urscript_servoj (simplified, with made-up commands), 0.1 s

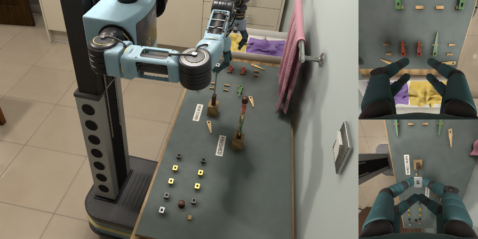R joints 91 8 -82 100 93 -98 90, 364 57 249, 0 0 -100, 100 5 0, 10, tips 19 -13 130, 19 13 130, -19 6 128, -19 -6 128. L joints 71 92 -79 114 -93 82 -155, 381 423 151, 0 0 -100, -100 -5 0, 35, tips 19 25 131, 19 -25 131, -19 -25 131, -19 25 131. Torso joints 709. Base. Camera 527 -1064 976, -20 73 -66, 96 27 2
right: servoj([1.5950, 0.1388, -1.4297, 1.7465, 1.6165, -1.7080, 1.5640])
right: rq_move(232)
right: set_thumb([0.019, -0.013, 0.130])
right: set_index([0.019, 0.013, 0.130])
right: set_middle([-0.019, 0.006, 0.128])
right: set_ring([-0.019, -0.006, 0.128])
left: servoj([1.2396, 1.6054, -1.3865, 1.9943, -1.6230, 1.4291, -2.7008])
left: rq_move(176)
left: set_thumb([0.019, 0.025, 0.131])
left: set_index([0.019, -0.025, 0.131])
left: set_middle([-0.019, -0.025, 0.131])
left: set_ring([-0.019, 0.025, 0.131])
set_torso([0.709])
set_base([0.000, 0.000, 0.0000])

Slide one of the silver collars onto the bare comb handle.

right: servoj([1.5884, 0.1393, -1.4360, 1.7476, 1.6086, -1.7015, 1.5634])
right: rq_move(255)
right: set_thumb([0.019, -0.002, 0.125])
right: set_index([0.019, -0.006, 0.121])
right: set_middle([-0.019, -0.004, 0.123])
right: set_ring([-0.019, 0.004, 0.123])
left: rq_move(175)
set_base([0.000, 0.000, -0.0002])
